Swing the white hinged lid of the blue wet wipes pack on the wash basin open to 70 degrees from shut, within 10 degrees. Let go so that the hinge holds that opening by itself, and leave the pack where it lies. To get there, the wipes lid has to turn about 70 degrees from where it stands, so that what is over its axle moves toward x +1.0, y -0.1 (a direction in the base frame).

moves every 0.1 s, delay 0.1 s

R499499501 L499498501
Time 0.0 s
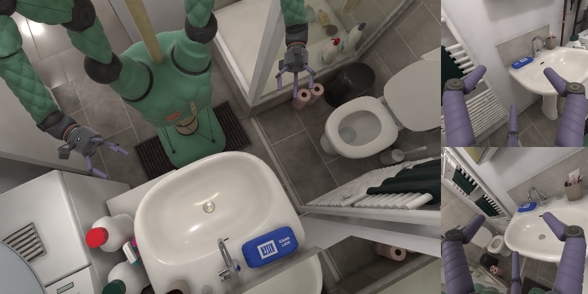C577 R422691279585511449448504415102e379610355 L565701341493508401403478505102e526621412

L498500493501500499500
L496503482503499497500
L493507465505499495500
L490510450507498493500
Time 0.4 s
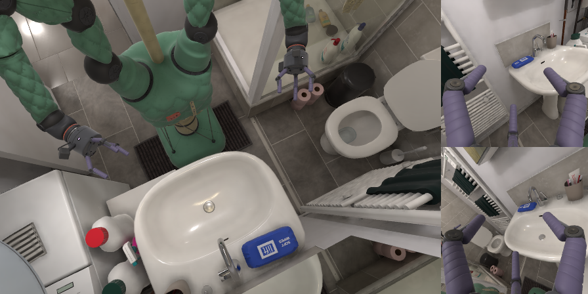C577 R422691280585511449448504415102e379610355 L565702336494511401402480503102e526620410

L489512439508498492500
L488513435509498491500
L488514434509498491500
L488514434510497491500
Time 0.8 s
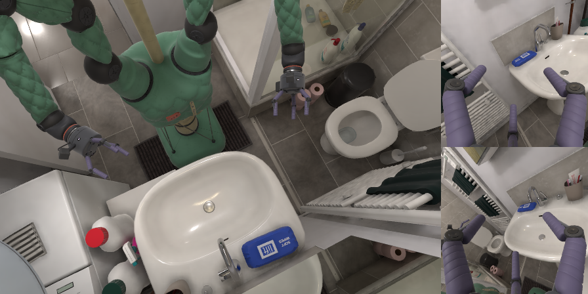C577 R422691279585511449448504415102e379610355 L562707315498521402401489500102e526621405

L488515434510497491500
L488515435510497491500
L488516435509497491500
L488516435509498491500
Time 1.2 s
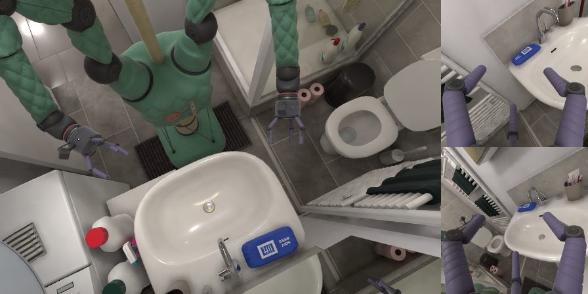C577 R422691279585511449448504415102e380610355 L558712293503531405400500497102e527624396

L488517435509498491500
L488517435509498491500
L489518435509497491500
L488519435509497491487
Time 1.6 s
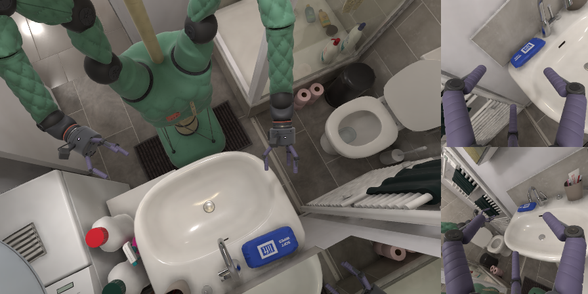C577 R422691279585511449448504415102e380610355 L555719271509540409401510495102e528630383

L488520435510497491500
L488521436510497491500
L489518445508498492500
L491513460506499494500
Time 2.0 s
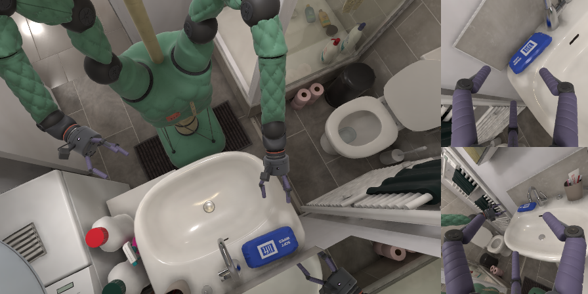C577 R422691279585511449448505415102e380610355 L552726250516549414402520494089e525641368

L494508474504499496500
L497506481503499497500e487526489
L497506482502499497500e482535494
L497506482502500497500e478542496
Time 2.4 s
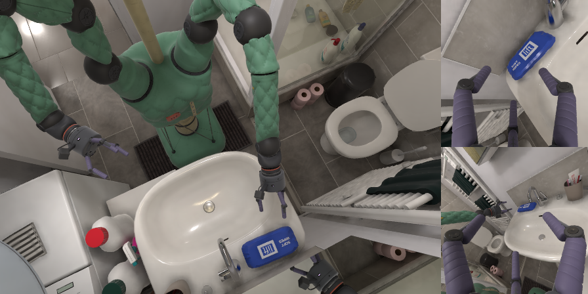C577 R422691279585511449448504415102e380610355 L550729241518552417403525494089e521649363

L496505483502500497500
L496505484502499498500e481539495
L497506485502499498500e487531490
L498506484502499497500e492523486
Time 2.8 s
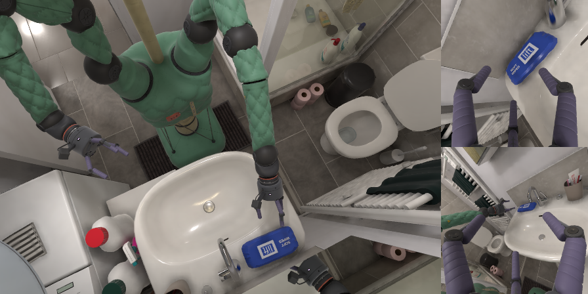C577 R422691279585511449448505415102e380610355 L549732235520554418404527495089e514662361

L498507483502499497500e494519485
L497507483503499497500e495516483
L497506483503499497500e495516483
L496507482503499497500e496515480
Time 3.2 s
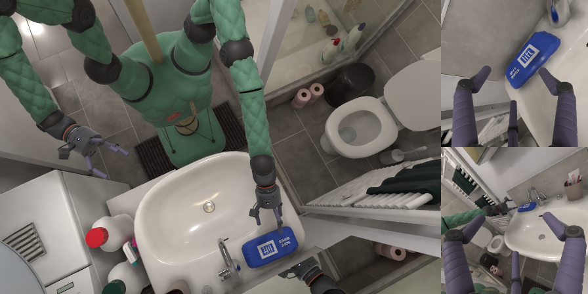C577 R422691279585511449448504415102e380610355 L548734229523556420405531495089e512667356

L495512473503499496500e496519472
R500498501 L494518463505499495500e496524459
L493522458506498494500e496523453
L492523460505498494500e496521455
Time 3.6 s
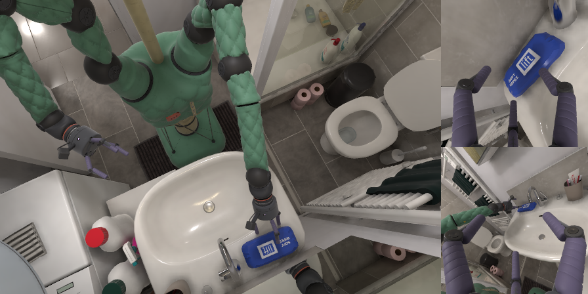C577 R422691279585511449448504415102e380610355 L546740218526559424407536495089e511674345

L494519469503499495500
L495514478502499497500
L498507488e500507483
hold
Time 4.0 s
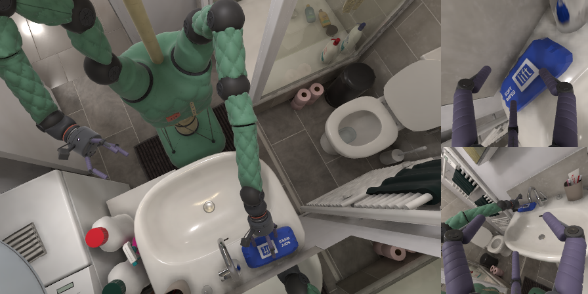C577 R422691279585511449448505415102e380610356 L545746209530560426408540495089e511678335

L499500499
L499499501
hold
hold
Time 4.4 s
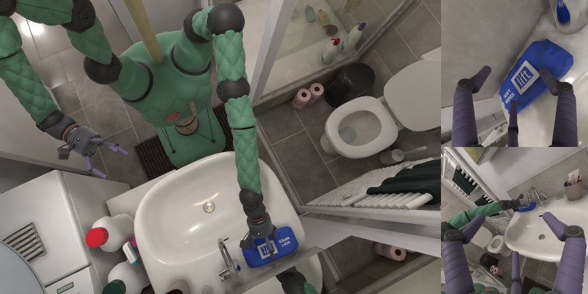C577 R422691279585511449448505415102e380609355 L544746208530560426408540495089e511678334

hold
hold
L501497502
L501496503
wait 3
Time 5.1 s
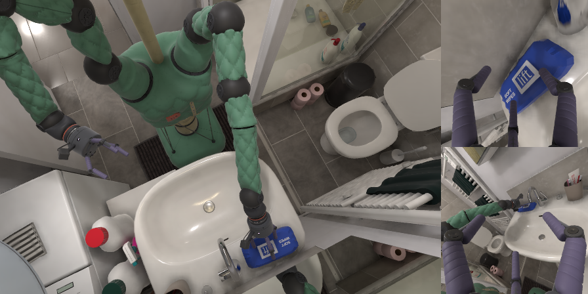C577 R422691279585511449448505415102e380609355 L545746209530560426408540495089e511677334

hold
L502503497500501500500
L504508493e506504488
L505513491
L505514491500501500500
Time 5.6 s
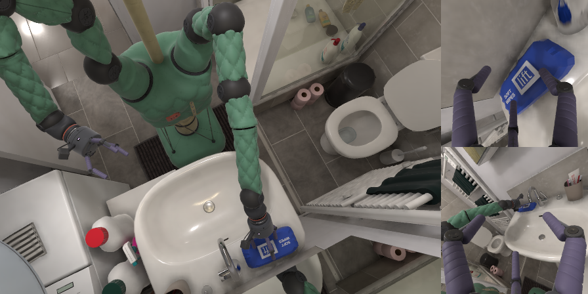C577 R422691279585511449448505415102e380609355 L545748207530560426408540496089e512678332

L503512495
L502508498
L501505500
hold
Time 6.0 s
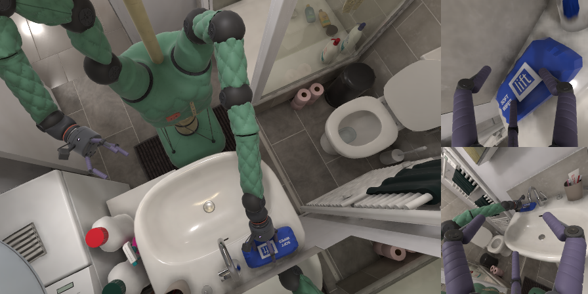C577 R422691279585511449448505415102e380609355 L546752205529561426408540497089e513681330

L500502501
hold
hold
L499501501500501501490
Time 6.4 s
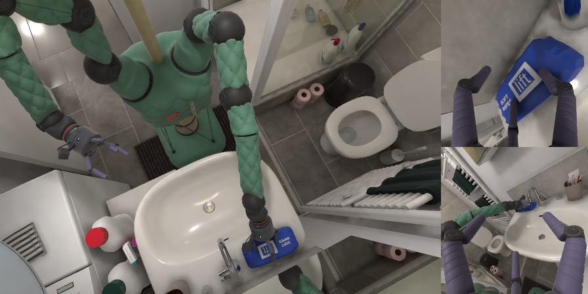C577 R422691279585511449448505415102e380609355 L547752205529560426409540497089e513681329

hold
hold
L499501501499500500500
hold
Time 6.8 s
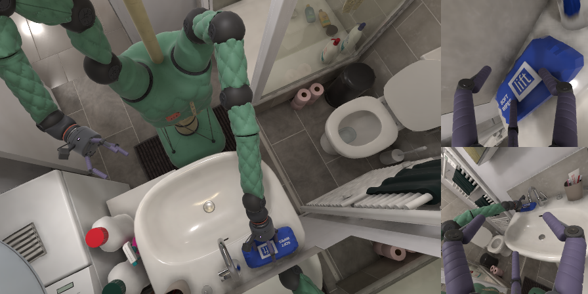C577 R422691279585511449448505415102e380609355 L546752205529561426408540497081e513681329

hold
L500501502500500501497
hold
hold
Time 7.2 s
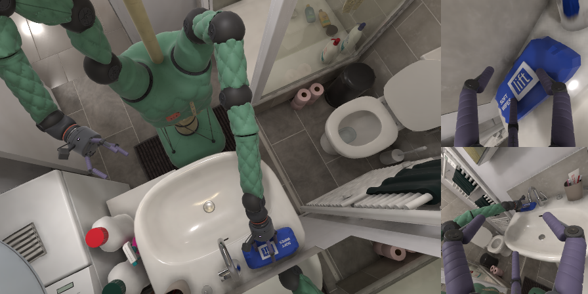C577 R422691279585511449448505415102e380609355 L546752205529560426409540497081e513681330

L500498501
L500495501
L500491500
L501487499
L501483498
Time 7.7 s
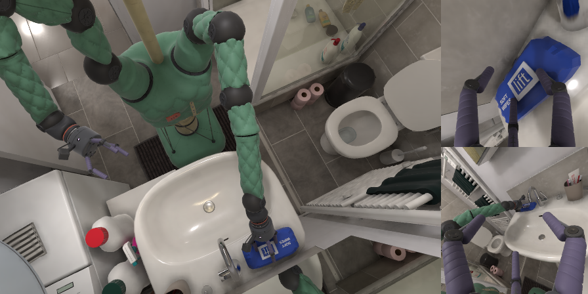C577 R422691279585511449448505415102e380609355 L546751205529561426408540497081e513680329

L502483497
L502486497
L503486495
L503488494
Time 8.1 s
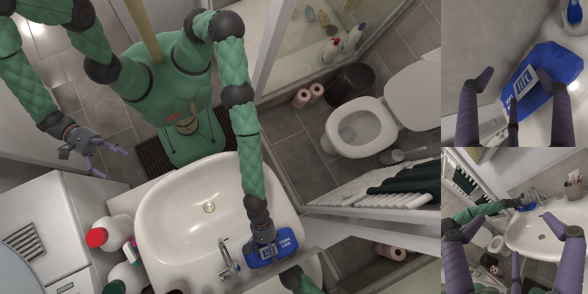C577 R422691279585511449448505415102e380609355 L547747203529561426408540497081e514676328

L503488493
L504489492
L504490492
L504492492
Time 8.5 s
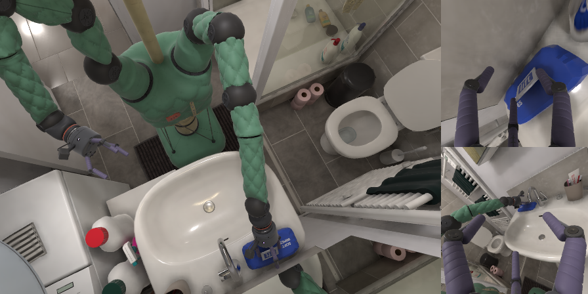C577 R422691279585511449448505415102e380609355 L548744201528561426408539497080e515675326

L502494494
L502495497499500499500
hold
hold
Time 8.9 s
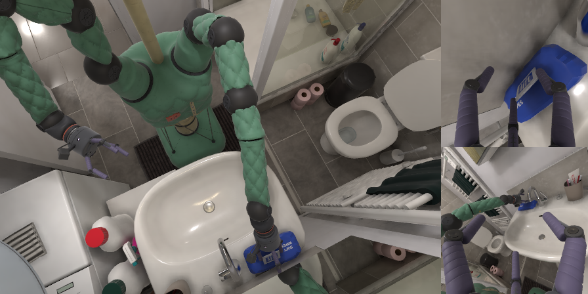C577 R422691279585511449448505415102e380609355 L549743198529561426408540497080e515675324

hold
L500498501500500500512
hold
hold
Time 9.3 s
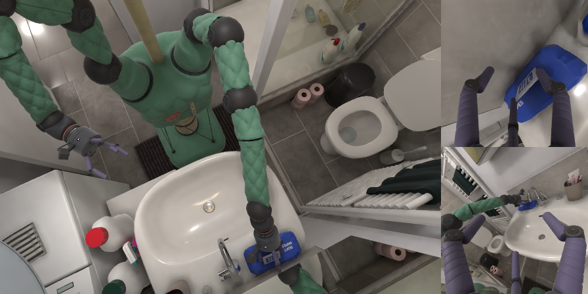C577 R422691279585511449448505415102e380609355 L549742198529561426408540497080e516675324

hold
hold
hold
L500499503
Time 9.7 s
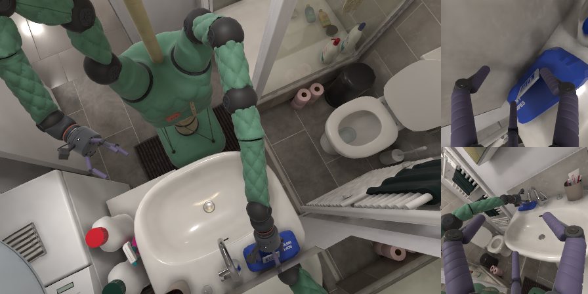C577 R422691279585511449448505415102e380609355 L549742198529560426408540497092e515675324

L498495507
L496490514
L491481525
L486474536
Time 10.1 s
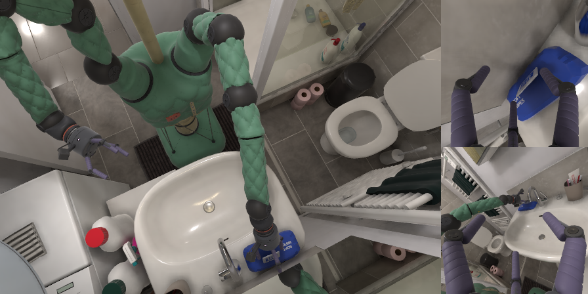C577 R422691279585511449448505415102e380609355 L548740201529560426408540497092e515672328

L483469545
L481467550
L482469547
L485473541
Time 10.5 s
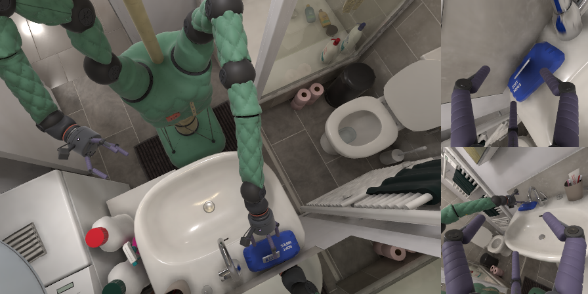C577 R422691279585511449448505414102e380609355 L542730216529560425408540497092e512661342

L489482527
L494491515
hold
hold
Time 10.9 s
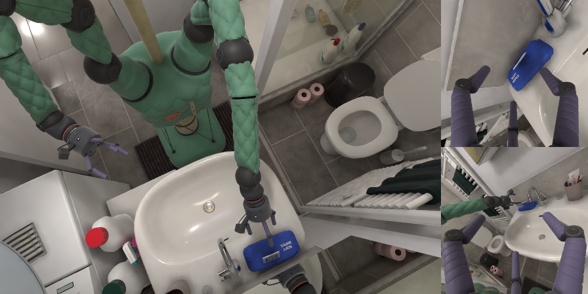C577 R422691279585511449448505415102e379610355 L539726223529560426408540497092e511656349

hold
hold
L503505495500500500460
L506515487500500500460
L511529477500500500460
